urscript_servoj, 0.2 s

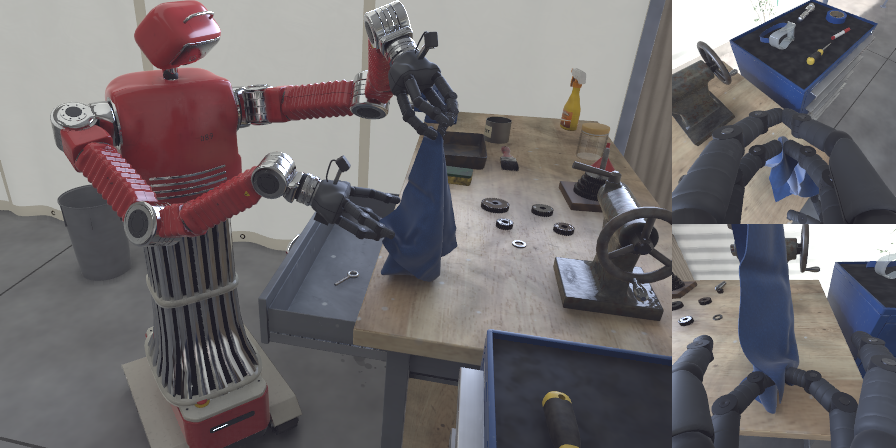R joints 68 -12 -34 68 34 -53 85, 732 203 293, 62 70 -34, 75 -66 0, 126, tips 18 -77 146, 18 74 146, -18 8 141, -18 -8 141. L joints 107 34 -59 70 -121 81 -64, 770 275 485, 78 -5 -62, -6 -100 0, 0, tips 18 3 148, 18 -7 149, -18 -9 147, -18 7 148. Torso joints 330. Camera 1447 -352 744, -76 47 -45, 52 85 1
servoj([1.1859, -0.2066, -0.5922, 1.1828, 0.5925, -0.9216, 1.4811]) # right
rq_move(0) # right
set_thumb([0.018, -0.077, 0.146]) # right
set_index([0.018, 0.074, 0.146]) # right
set_middle([-0.018, 0.008, 0.141]) # right
set_ring([-0.018, -0.008, 0.141]) # right
servoj([1.8729, 0.5923, -1.0265, 1.2195, -2.1073, 1.4187, -1.1132]) # left
rq_move(255) # left
set_thumb([0.018, 0.003, 0.148]) # left
set_index([0.018, -0.007, 0.149]) # left
set_middle([-0.018, -0.009, 0.147]) # left
set_ring([-0.018, 0.007, 0.148]) # left
set_torso([0.330])

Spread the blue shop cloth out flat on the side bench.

set_index([0.018, 0.074, 0.147]) # right
set_middle([-0.018, -0.006, 0.134]) # right
set_ring([-0.018, 0.006, 0.134]) # right
set_thumb([0.018, -0.015, 0.138]) # left
set_index([0.018, 0.020, 0.134]) # left
set_middle([-0.018, 0.016, 0.135]) # left
set_ring([-0.018, -0.018, 0.134]) # left
